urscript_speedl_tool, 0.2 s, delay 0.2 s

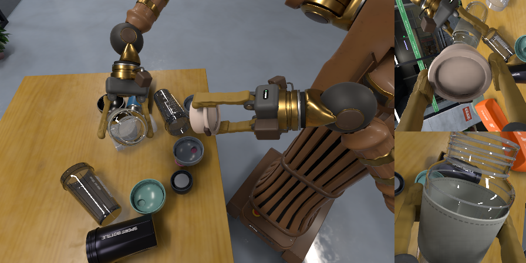R -161 426 296, -2 63 -78, -90 -35 -26, 91. L 26 317 260, -90 36 22, 38 93 2, 74. Camera 665, 1 82 58, 100 -1 0

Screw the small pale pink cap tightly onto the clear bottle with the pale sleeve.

speedl(in_tool([0.052, -0.005, -0.016, -0.19, 0.22, -0.69]), a=5) # right
rq_move(46) # right
speedl(in_tool([0.004, 0.004, 0.031, 0.03, 0.00, -0.68]), a=5) # left
rq_move(92) # left
